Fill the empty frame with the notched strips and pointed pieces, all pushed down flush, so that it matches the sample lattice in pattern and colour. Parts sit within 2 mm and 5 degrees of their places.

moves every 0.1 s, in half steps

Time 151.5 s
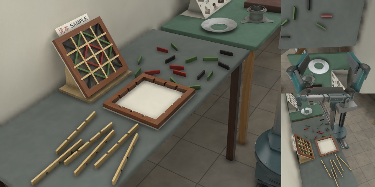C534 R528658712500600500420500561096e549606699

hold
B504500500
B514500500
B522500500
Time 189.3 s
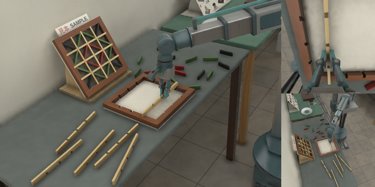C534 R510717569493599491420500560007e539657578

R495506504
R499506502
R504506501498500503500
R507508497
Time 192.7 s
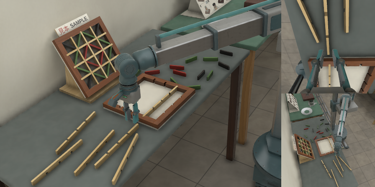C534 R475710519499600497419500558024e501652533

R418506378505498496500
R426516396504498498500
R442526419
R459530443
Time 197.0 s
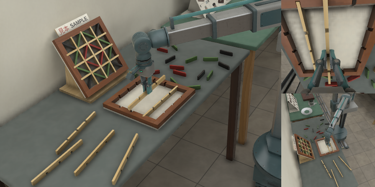C534 R493712571503600503421500561007e516653574

R509512518
hold
hold
hold
R498502496
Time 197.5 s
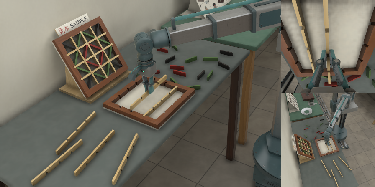C534 R494713574503600504421500561007e517654576

R496506495500502500500
R496508495
R499508497500500500500
R501506498500498500500
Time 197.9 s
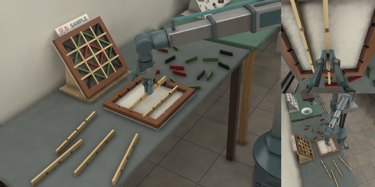C534 R494714573503600504421500561007e517655575

R504504498500496500500
R505504496501496498500
R505504496501496498500
R502506497501498498500
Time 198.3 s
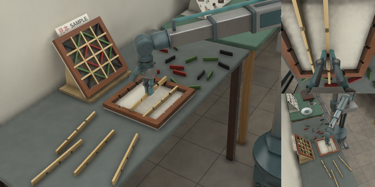C534 R494715573503600504420500560007e517655575

R499510497501500498500
R498512496501502498500
R495512494498502499500
R496508495496502502500
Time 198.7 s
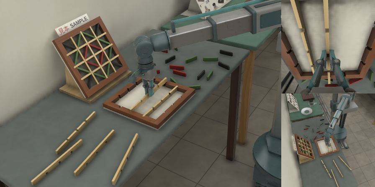C534 R494716572503600504421500561007e517657574

R497506498495500504500
R496504499
R494502501498496503500
R493500503499496502500
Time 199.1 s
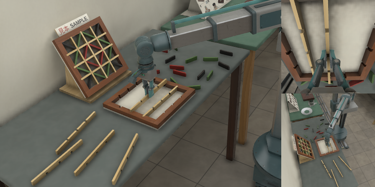C534 R494717572502600502420500561007e517657575

R493502503
R497504501
R498510499499500502500
R501520498496502502500
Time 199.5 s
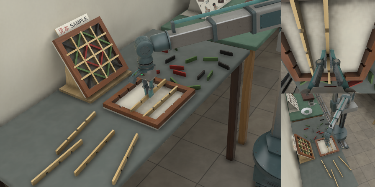C534 R494717572502600502420500560007e517657576

R501530498495502504500
R501526498
hold
hold
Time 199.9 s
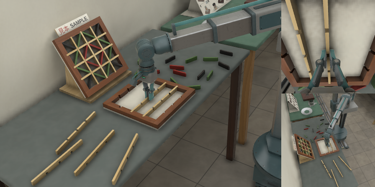C534 R494721572500600500420500560007e518661577

hold
R500502500500500500515
R500502500500500500509
hold
hold
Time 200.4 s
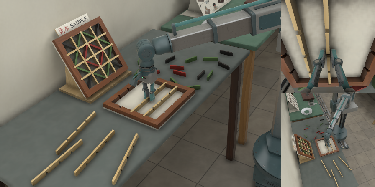C534 R494721572500600500420500560016e518661577

R500496500
R498478499
R492456497500500500508
R470442487
